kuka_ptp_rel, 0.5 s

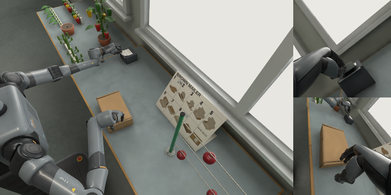R joints 43 75 -54 137 61 -59 30, 466 -116 939, -7 -7 -99, 71 70 -10, 49, tips 16 14 124, 26 79 125, 6 79 124, -15 79 121. L joints 41 36 -14 29 -20 18 59, 809 476 910, 71 0 -71, -71 1 -71, 0, tips 17 -42 123, 24 -54 124, 6 -54 124, -13 -49 119. Torso joints 647. Base. Camera 321 -650 1895, 34 50 -80, 84 -54 2

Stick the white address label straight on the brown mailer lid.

R: PTP_REL {A1 -0.16, A2 -8.33, A3 -4.91, A4 -6.34, A5 -7.12, A6 0.12, A7 0.57}
R: GRIP(48.3)
L: PTP_REL {A1 -1.11, A2 9.71, A3 -9.83, A4 12.00, A5 -2.61, A6 -6.75, A7 16.53}
L: SET_ring({ring_x 0.1, ring_y -1.3, ring_z 1.0})
